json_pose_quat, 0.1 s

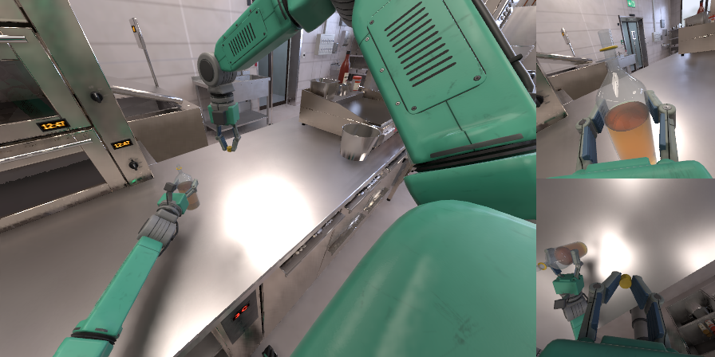R 581 -322 1139, 0 0 -100, -79 -61 0, 18. L 702 -187 990, 73 -68 1, -68 -73 0, 56. Base. Camera 109 -62 1410, 59 -53 -61, -67 -74 0
{"right": {"position": [0.581, -0.322, 1.139], "rotation": [0.002, 0.898, -0.440, 0.000], "gripper": 0.018}, "left": {"position": [0.702, -0.187, 0.990], "rotation": [0.258, 0.656, -0.258, 0.661], "gripper": 0.056}, "base": [0.000, 0.000, 0.000]}

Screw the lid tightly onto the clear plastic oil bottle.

{"right": {"position": [0.611, -0.284, 1.147], "rotation": [0.002, 0.906, -0.424, -0.001], "gripper": 0.008}, "left": {"position": [0.702, -0.187, 0.989], "rotation": [0.258, 0.657, -0.258, 0.660], "gripper": 0.047}}
